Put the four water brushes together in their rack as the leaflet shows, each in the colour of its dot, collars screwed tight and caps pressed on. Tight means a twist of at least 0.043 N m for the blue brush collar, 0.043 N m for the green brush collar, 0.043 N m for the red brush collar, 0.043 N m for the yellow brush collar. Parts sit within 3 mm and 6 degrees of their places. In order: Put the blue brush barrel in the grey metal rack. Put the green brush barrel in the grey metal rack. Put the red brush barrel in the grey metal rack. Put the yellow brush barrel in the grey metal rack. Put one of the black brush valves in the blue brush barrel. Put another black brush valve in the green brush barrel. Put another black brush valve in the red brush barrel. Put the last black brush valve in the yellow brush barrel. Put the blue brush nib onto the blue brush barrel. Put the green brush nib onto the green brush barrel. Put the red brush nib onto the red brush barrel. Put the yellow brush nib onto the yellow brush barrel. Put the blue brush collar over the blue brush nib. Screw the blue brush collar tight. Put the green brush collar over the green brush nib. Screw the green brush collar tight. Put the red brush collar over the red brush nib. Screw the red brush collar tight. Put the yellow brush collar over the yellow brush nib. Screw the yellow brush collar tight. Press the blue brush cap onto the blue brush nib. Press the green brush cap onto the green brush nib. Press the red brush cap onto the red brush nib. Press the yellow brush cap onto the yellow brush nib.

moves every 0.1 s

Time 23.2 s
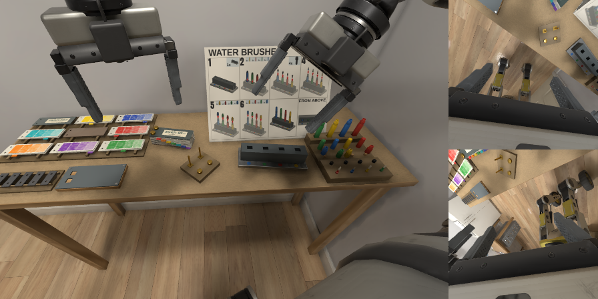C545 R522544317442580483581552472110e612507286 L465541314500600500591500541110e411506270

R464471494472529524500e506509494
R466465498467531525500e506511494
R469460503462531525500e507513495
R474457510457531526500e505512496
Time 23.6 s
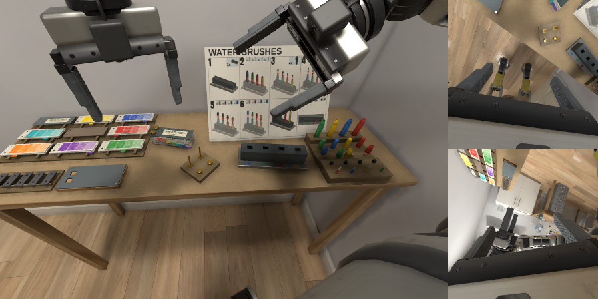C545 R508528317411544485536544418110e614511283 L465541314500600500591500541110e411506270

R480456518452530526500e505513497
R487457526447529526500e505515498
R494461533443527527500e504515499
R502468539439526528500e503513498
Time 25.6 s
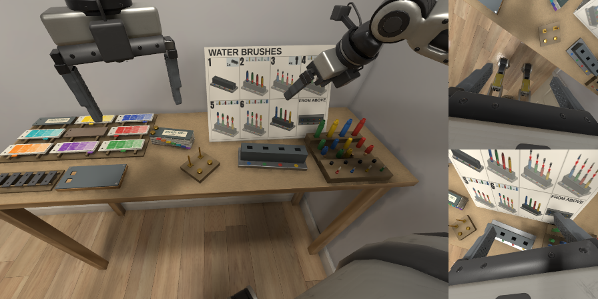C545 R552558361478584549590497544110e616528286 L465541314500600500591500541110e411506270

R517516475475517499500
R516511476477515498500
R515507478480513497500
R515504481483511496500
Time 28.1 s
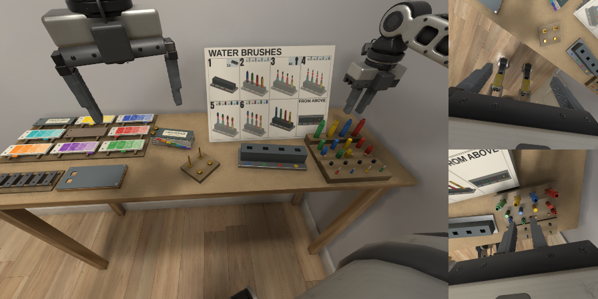C545 R593576364500600499600500507025e611531295 L465541314500600500591500541110e411506269

R521515519501500500500
R513509512
R506504506
hold
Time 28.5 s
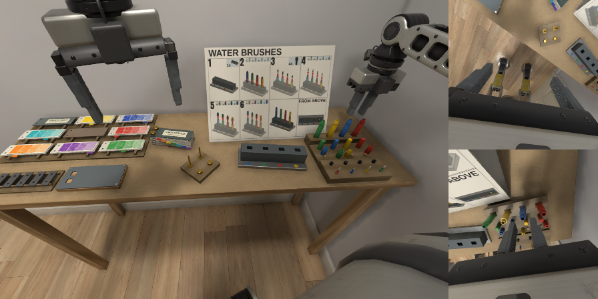C545 R599581370500600499600500507025e608533299 L465541314500600500591500541110e411506269

hold
hold
R499507500
R499515500501501500500
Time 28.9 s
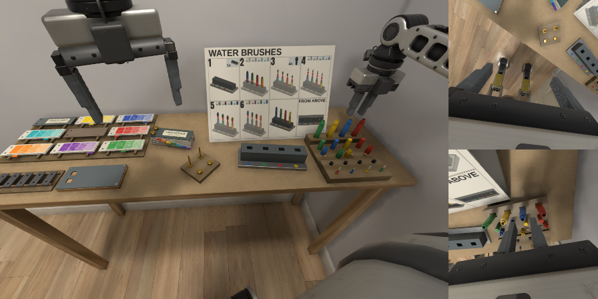C545 R599582370500600500600500507025e608533299 L465541314500600500591500541110e411506270

R499523500
R500526500
R500521500
R500513500
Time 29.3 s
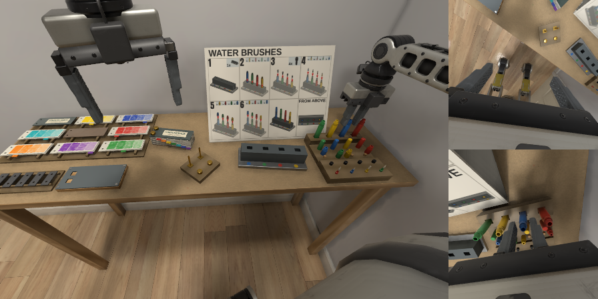C545 R599591370500600500600500506025e609534298 L465541314500600500591500541110e411506269

R500506500
hold
hold
R500500500500500500475
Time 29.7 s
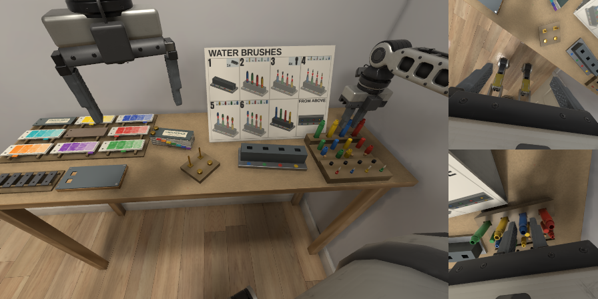C545 R599593370500600500600500506025e609535298 L465541314500600500591500541110e411506269

hold
hold
hold
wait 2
R500495500
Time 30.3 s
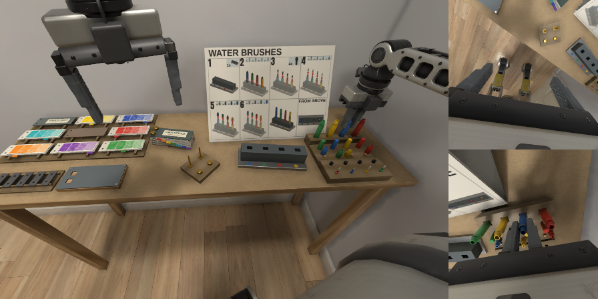C545 R599593370500600500600500506015e609535298 L465541314500600500591500541110e411506269

R500489500
R500482500
R500476500
R500470500
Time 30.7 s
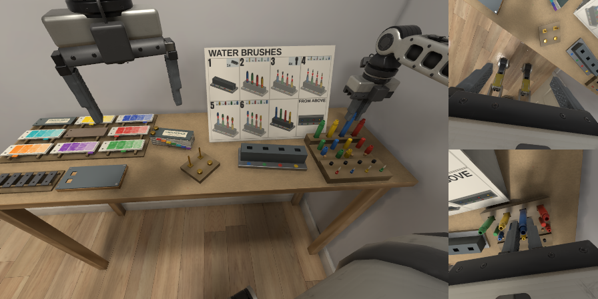C545 R599584370500600500600500506015e609533298 L465541314500600500591500541110e411506269

R499465500
R493459499
R485456496500501500500
R471463493500502500500e496492506 Le500500500
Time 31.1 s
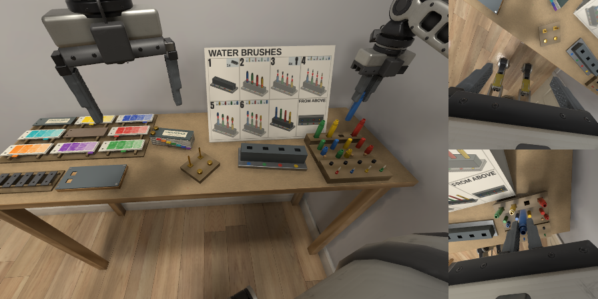C545 R594567369500600501600500505015e608531299 L465541314500600500591500541110e411506269

R459474490499502500500
R452487489499502500500
R449497488499502500500
R448504487500502500500
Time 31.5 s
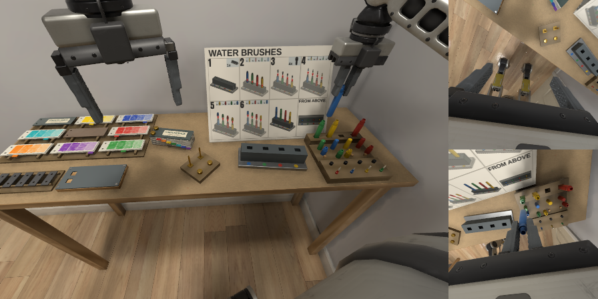C545 R574562364501600500600499502015e605530302 L465541314500600500591500541110e411506270

R448508487500502500500
R448511488500502501500
R448513488499502501500
R449515488e485502515
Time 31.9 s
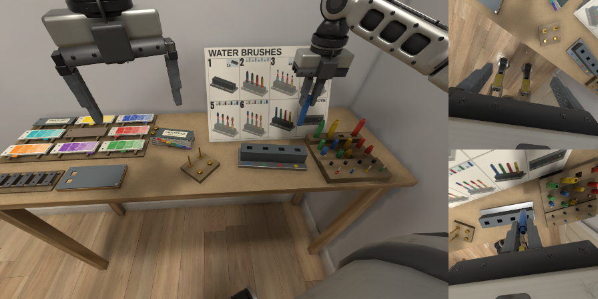C545 R551567358500600500600500499015e600532308 L465541314500600500591500541110e411506269

R450516488500502500500e483503515
R450517489
R451518489500502501500
R454517489500502501500
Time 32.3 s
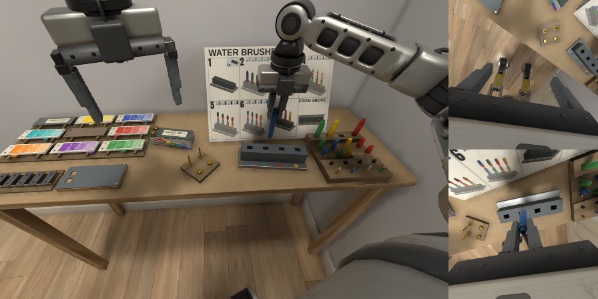C545 R530574353500600500600500496015e591534315 L465541314500600500591500541110e411506269

R458515490
R469511493500501500500
R481507495
R491503498
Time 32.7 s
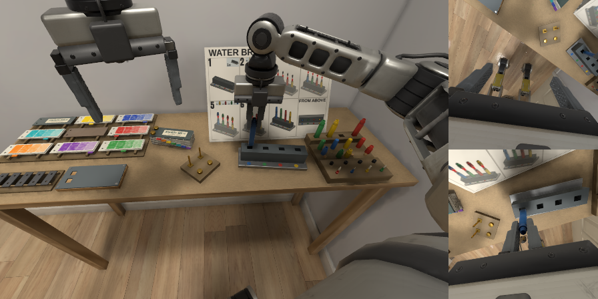C545 R518578350501600500600499494015e583537320 L465541314500600500591500541110e412506269

hold
R500500500
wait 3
R501501500
R501503501
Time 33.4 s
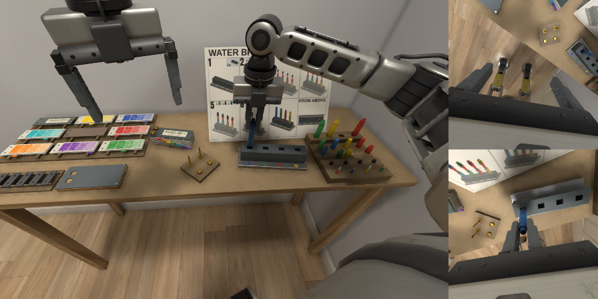C545 R518579350500600500600500495015e582538320 L465541314500600500591500541110e411506269

R501505501
R500506500
R500506500
R500506500
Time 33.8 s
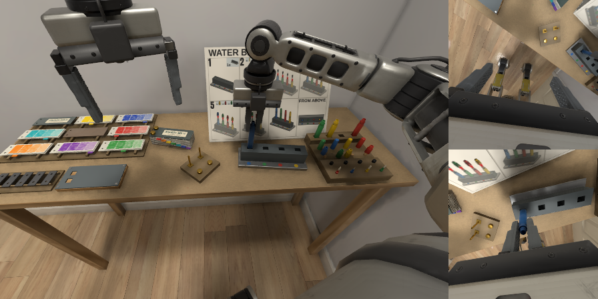C545 R518581351500600500600500495015e582538320 L465541314500600500591500541110e411506269

R500506500
R500506500
R500506500
R500505500
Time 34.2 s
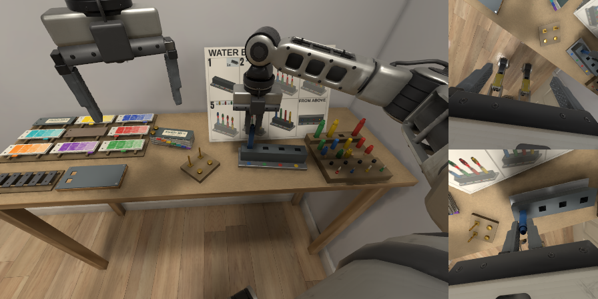C545 R518584351501600500600499495015e582539320 L465541314500600500591500541110e411506269

R500505500
R500506500
R500506500
R500506500
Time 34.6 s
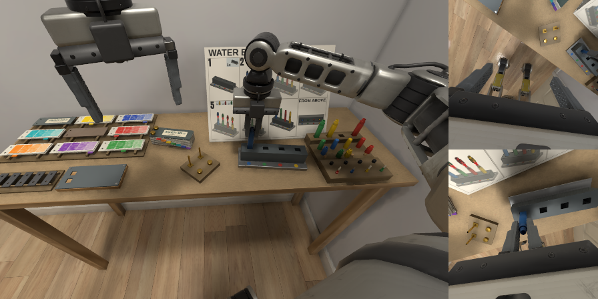C545 R518586351500600500600500495015e583540320 L465541314500600500591500541110e411506269

R500506500
R500506500
R500505500
R500505500
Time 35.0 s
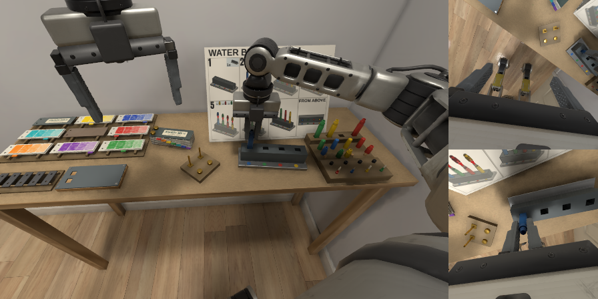C545 R518589351500600500600500495015e583541319 L465541314500600500591500541110e411506269

R500506500
R500506500
R500505500500500500514
R500503500500500500511
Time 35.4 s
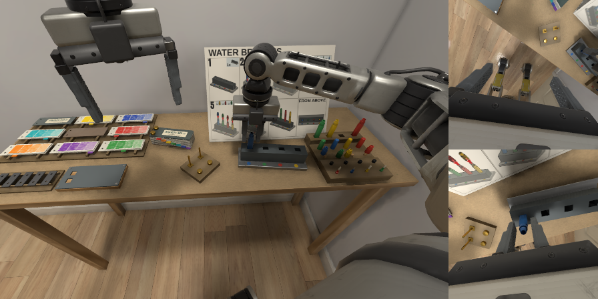C545 R518591351500600500600500495029e583542319 L465541314500600500591500541110e411506269

hold
hold
hold
hold
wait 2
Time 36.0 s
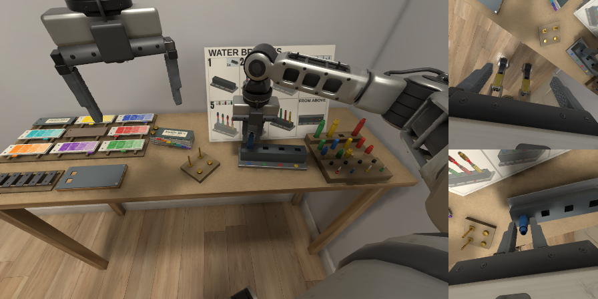C545 R518591351500600500600500495026e583542319 L465541314500600500591500541110e411506269

hold
R500494500
R500488500
R500482500
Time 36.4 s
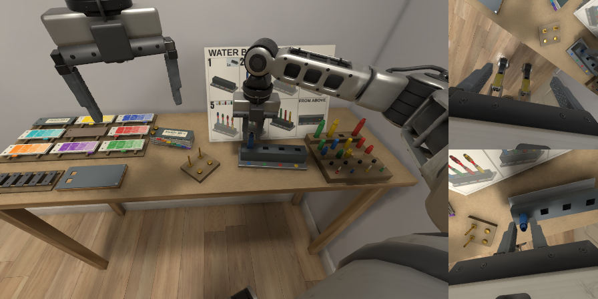C545 R518588351500600500600500494026e583541319 L465541314500600500591500541110e411506269

R502478500
R509477503
R519479506500499500500e512487495
R533485510500498500500
